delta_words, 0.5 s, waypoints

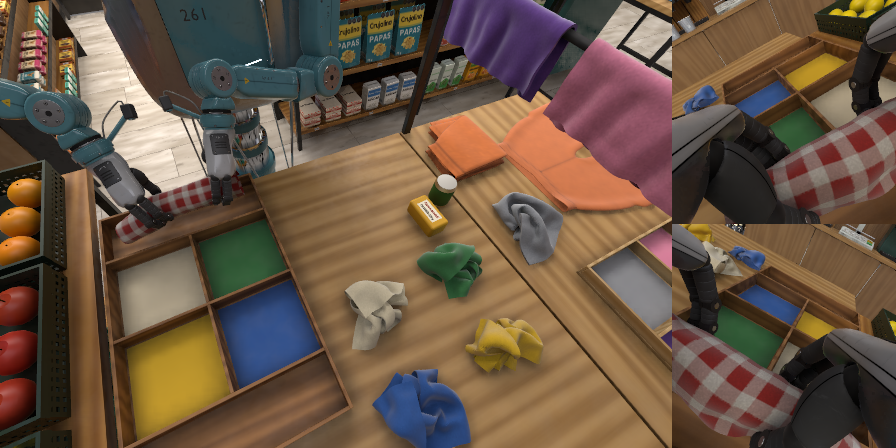R -339 529 363, 27 95 13, 42 0 -91, 44, tips 15 12 124, 21 72 125, 4 70 126. L -238 527 406, -26 96 -12, -42 0 91, 42, tips 15 -9 124, 22 -67 126, 4 -65 126. Base. Camera 1379, 3 85 53, 100 -4 0

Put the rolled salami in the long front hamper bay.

R left 4 down 1 tipaway 0 close 15t502526495i499484496m500489496 L left 5 down 1 tipaway 0 close 15t502471496i499518494m501510497 B500500500
